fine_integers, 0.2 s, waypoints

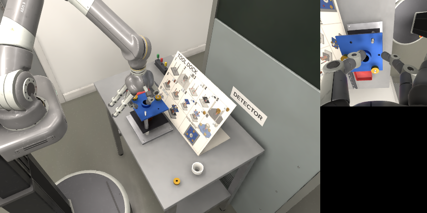R 467 -6 1033, 1 0 -100, -99 11 -1, 36, tips 0 -31 176, 30 125 157, 0 29 178, -30 125 157. Base. Camera 211 -651 1792, 31 58 -75, 88 -48 -1
46656,-576,103330,-20945,23347,-95,3629,0,-3078,17555,3034,12482,15692,0,2881,17796,-3034,12500,15675,0,0,0

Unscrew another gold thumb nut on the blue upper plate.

46990,4032,104170,-16719,26605,71,3568,0,-3020,17550,3034,12568,15615,0,2856,17787,-3034,12549,15632,-12,1,0
